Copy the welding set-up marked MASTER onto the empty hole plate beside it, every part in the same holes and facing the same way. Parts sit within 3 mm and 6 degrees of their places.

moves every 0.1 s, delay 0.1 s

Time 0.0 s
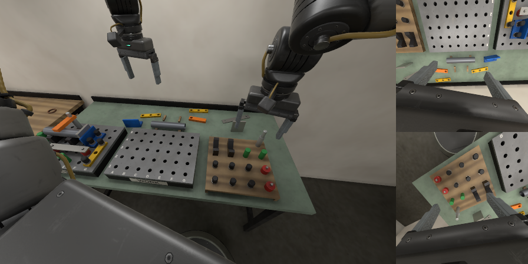C546 R547576320500600500407500538110e591493275 L453558370500600500407500538110e416488318 E522546

hold
R500499500 L500498500
R500495500e500495500 L500495500e500495500
R500490500e500490500 L500491499e500490500
R500486499e501486500 L500486499e499486500
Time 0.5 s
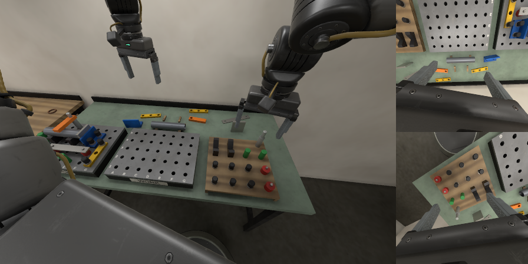C546 R547576320500600500407500538110e591494275 L453558370500600500407500538110e416488318 E522546

R500482499e500482500 L500482499e500483500
R500478500e500479499 L500478500e501479500
R500474500e499477498 L500474500e503477499
R500475499e499478498 L501475500e502478499
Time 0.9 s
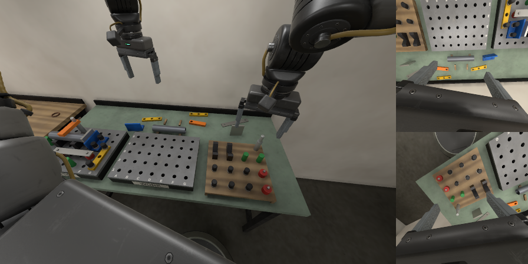C546 R547575320500600500407500538110e591494275 L453557370500600500407500538110e416488318 E522546

R500478499e500479499 L501478500e501479499
R500480500e500480500 L500480500e500479500
R500480501e500480500 L499480500e500479500
R500481500e500480501 L500481500e499480500
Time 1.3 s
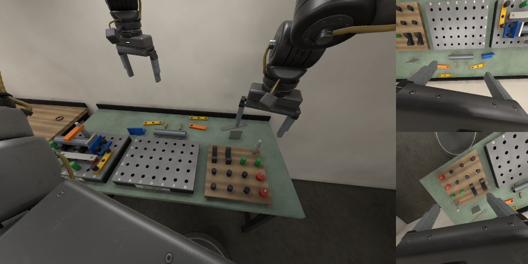C546 R547574320500600500407500538110e591494275 L453556370500600500407500538110e417488318 E522546

R500480500e500480500 L500480500e499480500
R500480500e500480500 L500480500e500480501
R500479500e500479500 L500478500e500479500
R500478499e500479500 L500478499e500479500
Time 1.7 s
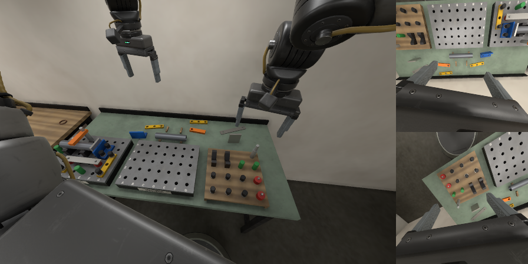C546 R547574320500600500407500538110e591494275 L453556370500600500407500538110e417488318 E522546

R501479500e500479500 L500479499e500479500
R501480500e501480500 L500480500e500480500
R500481500e501481501 L500481500e500480501
R500480500e500479500 L500480500e500479500
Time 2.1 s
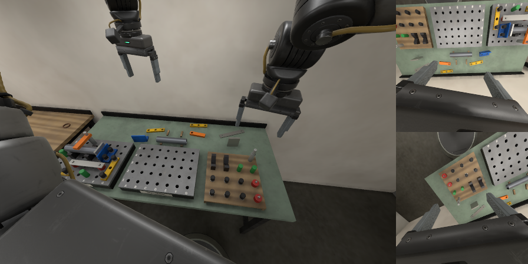C546 R547574320500600500407500538110e591494275 L453556370500600500407500538110e417488318 E522546

R500479500e500478500 L500479500e500479500
R500478499e500478500 L500478500e500479500
R500479499e500479500 L500479499e500479500
R500480500e500480500 L500480499e500480500
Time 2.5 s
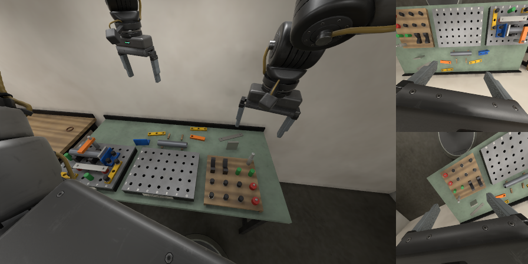C546 R547574320500600500407500538110e591494275 L453556370500600500407500538110e417488318 E522546

R500480500e500480500 L501479500e500480500
R500480500e500480500 L501479500e500480501
R500479500e500479500 L500479500e500479500
R500479499e500479500 L500480500e500479500
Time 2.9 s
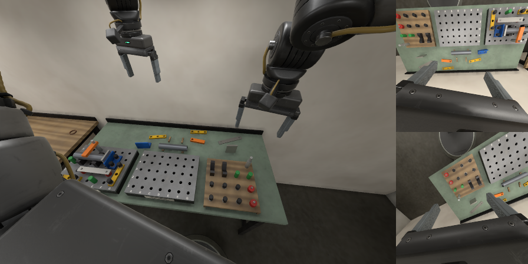C546 R547575320500600500407500538110e591494275 L453556370500600500407500538110e417488318 E522546

R500479499e501479500 L500480500e500479500
R500482500e501481502 L500482499e498481501
R500487500e501484503 L500486499e497484502
R500492500e501490502 L500492500e498490501
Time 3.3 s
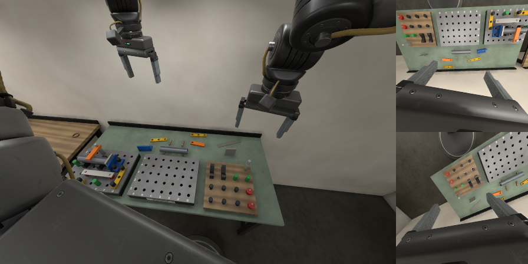C546 R547575320500600500407500538110e591494275 L453557370500600500407500538110e416488318 E522546

hold
L500499500
hold
hold
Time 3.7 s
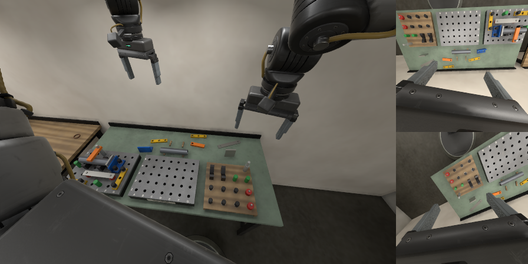C546 R547576320500600500407500538110e591494275 L453558370500600500407500538110e416488318 E522546

hold
B500500502
B500500511
B499500524
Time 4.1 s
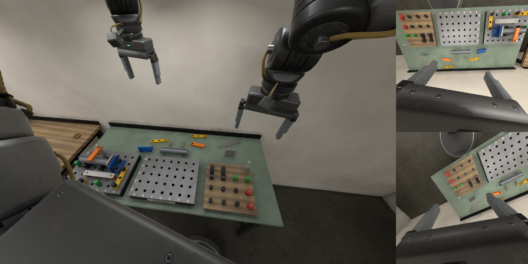C546 R547576320500600500407500538110e591494275 L453558370500600500407500538110e416488319 E522546

L498500500 B499500538
B499500549
R496499500 L495500499 B498500558
R497499500 B498500566
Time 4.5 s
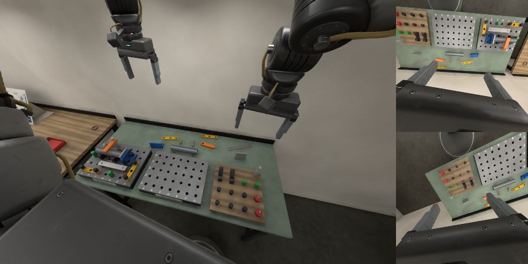C546 R547576320500600500407500538110e592494273 L453558370500600500407500538110e418487320 E522546

L498499499 B498500571
B498500575
B498500575
B498500572
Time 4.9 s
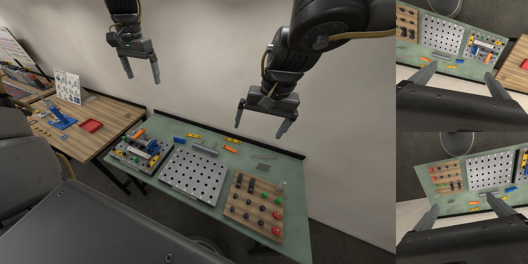C546 R547576320500600500407500538110e592494273 L452558370500600500407500538110e418488320 E522546

B498500568
B498500562
B498500552
L502499499 B499500540
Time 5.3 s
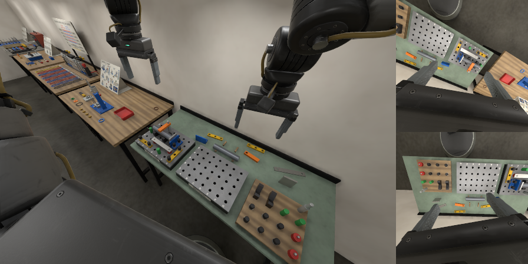C546 R547576320500600500407500538110e592494274 L452558370500600500407500538110e418488320 E522546

L503499499 B499500528
L504499500 B499500515
R504500499 L504500500
R503500499
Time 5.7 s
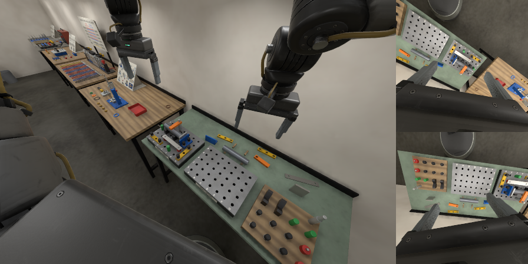C546 R547576320500600500407500538110e591494276 L453558370500600500407500538110e416488318 E522546

hold
hold
hold
hold
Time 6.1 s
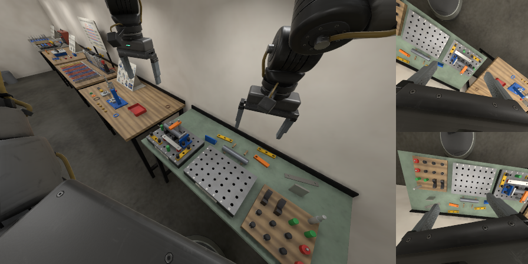C546 R547576320500600500407500538110e591493275 L453558370500600500407500538110e415487318 E522546

E491502
E468507
E440514
E422518
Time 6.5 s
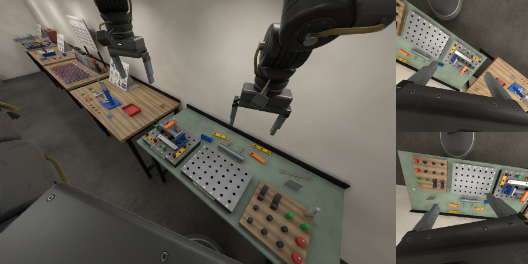C547 R540576323500600500405500531110e588493282 L443558366500600500405500531110e410487312 E518547

E425517
E449512
hold
hold
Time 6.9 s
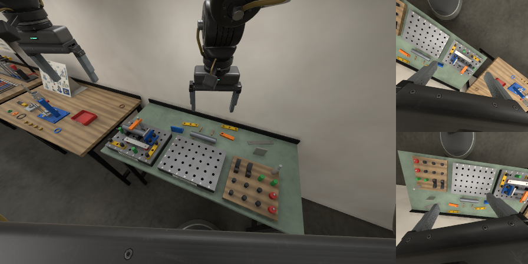C551 R512574331500600500400500503110e569492305 L406556344500600500400500503110e390486283 E501551

hold
hold
hold
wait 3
L498500499501502499500
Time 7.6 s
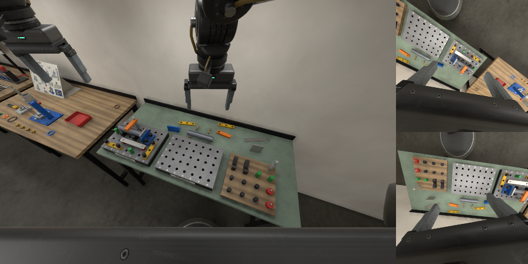C551 R510574331500600500400500501110e568492306 L404556342500600500400500501110e389486281 E500551

L494500499502503498500
L491500498503505497500
L488500497504506496500e485502485
L486500497505508495500e482503480
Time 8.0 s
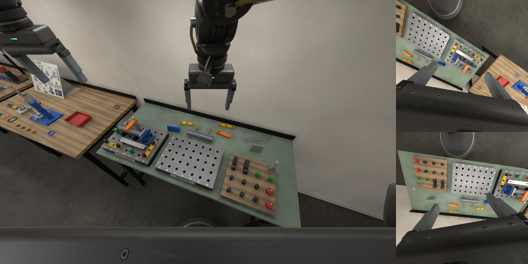C551 R510574331500600500400500501110e567492306 L402556342503600503400503507110e385487279 E500551

L485501496507510494500e478506478
L485503495508511493500e474510475
L484506495509511492500e472513474
L484509495510512491500e470517473
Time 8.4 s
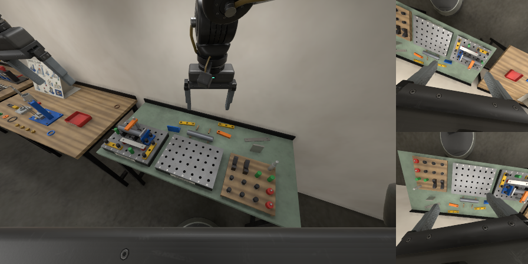C551 R510574331500600500400500501110e568492306 L395557340514598512403511522110e376489270 E500551

L486512494511512491500e469522472
L488515494512512491500e468528472
L491519495513512490500e467534472
L497521496514512489500e468539473
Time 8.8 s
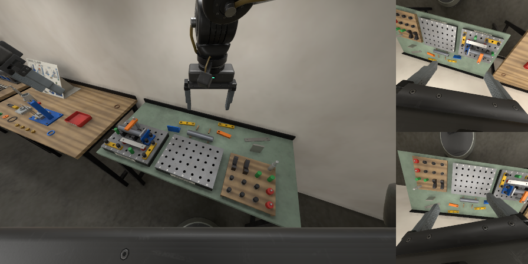C551 R510574331500600500400500501110e568492306 L389563338531592524411519542110e363498258 E500551

L504522497516512488500e470544474
L511522499518514487500e472549476
L519521500519514486500e475555481
L524521502520513486500e478561485
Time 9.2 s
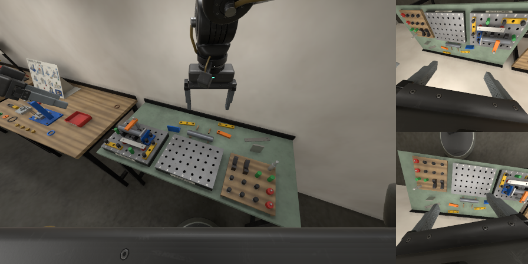C551 R510574331500600500400500501110e568492306 L392573337553576537426521563110e350517247 E500551

L523525504518509486500e483564489
L514535505511503489500
L504546505502498492500e495555502
L501552505495496495500e498549507
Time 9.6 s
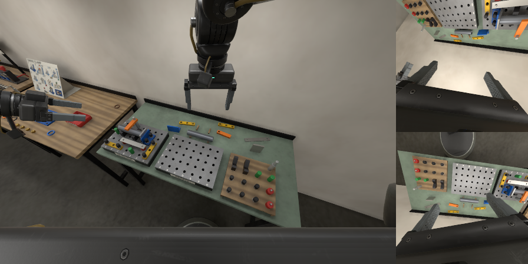C551 R510574331500600500400500501110e568492306 L399586339569557545436519574110e343543243 E500551

L506555504493497498500e501542513
L515556504492499500500e504538519
L523555503492501501500e506534524
L529552502492504502500e509532529
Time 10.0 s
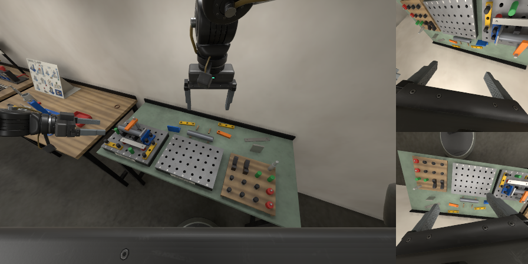C551 R510574331500600500400500501110e568492306 L404610341570559541435528570110e343562248 E500551

L532550501492507504500e511526532
L534545500493509506500e513521536
L535541499494510508500e515516538
L534538498495511510500e517511540
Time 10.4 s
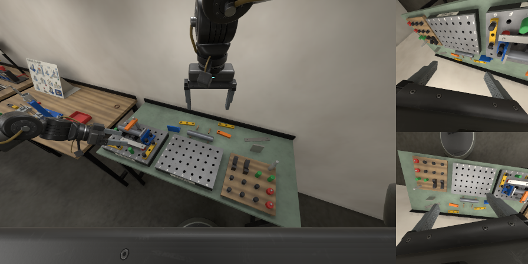C551 R510574331500600500400500501110e568492306 L418630341570567527441532574110e348574262 E500551

L530533497495513512500e519506541
L525529497496513513500e519500540
L519525498498513514500e520495540
L513522498499514515500e520491537
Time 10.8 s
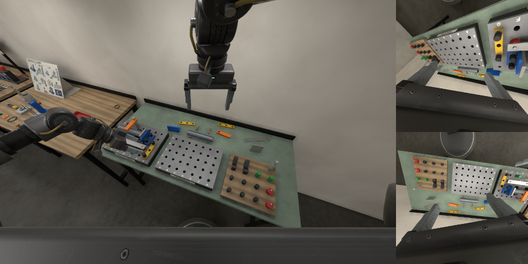C551 R510574331500600500400500501110e568492306 L430644340560579510450527582110e355577279 E500551

L506517499499513516500e520487535
L500514501500512516500e520484533
L496510503501512516500e519482529
L492507504501511516500e518482525
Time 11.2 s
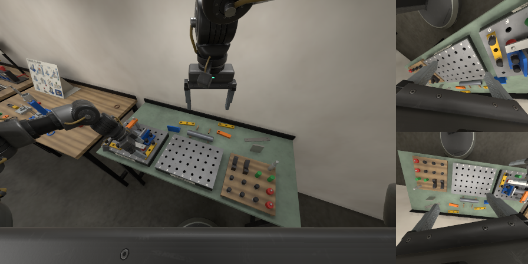C551 R510574331500600500400500501110e568492306 L432652340541591500462517591110e364572294 E500551

L488504505501510516500e518482523
L485501507502509515500e517481521
L485500507502507514500e515481517
L485498507502506513500e514483515
